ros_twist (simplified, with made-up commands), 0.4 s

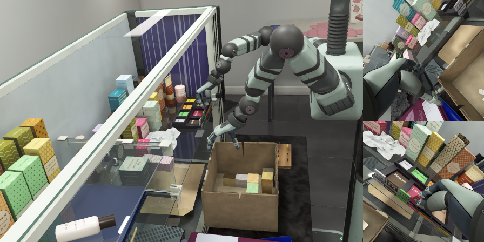R 583 -130 355, -5 27 -96, 100 1 -5, 0, tips 13 33 104, 19 44 106, 3 44 105, -11 38 102. L 436 225 368, 1 0 -100, -100 -1 -1, 81, tips 13 10 103, 18 -89 104, 3 -89 105, -11 -90 102. Base. Camera 221 1354 1093, 27 -84 -46, -96 -25 -11

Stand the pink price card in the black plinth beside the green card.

right_twist: {linear: {x: 0.005, y: 0.000, z: -0.002}, angular: {x: 0.00, y: 0.00, z: 0.00}}
right_gripper: {position: 0.000}
right_thumb: {thumb_x: 0.000, thumb_y: 0.000, thumb_z: 0.000}
right_index: {index_x: 0.000, index_y: 0.000, index_z: 0.000}
right_middle: {middle_x: 0.000, middle_y: 0.000, middle_z: 0.000}
right_ring: {ring_x: 0.000, ring_y: 0.000, ring_z: 0.000}
left_twist: {linear: {x: 0.000, y: 0.000, z: 0.000}, angular: {x: 0.00, y: 0.00, z: 0.00}}
left_gripper: {position: 0.081}
left_thumb: {thumb_x: 0.000, thumb_y: 0.000, thumb_z: 0.000}
left_index: {index_x: 0.000, index_y: 0.000, index_z: 0.000}
left_middle: {middle_x: 0.000, middle_y: 0.000, middle_z: 0.000}
left_ring: {ring_x: 0.000, ring_y: 0.000, ring_z: 0.000}
cmd_vel: {linear: {x: 0.000, y: 0.000}, angular: {z: 0.000}}
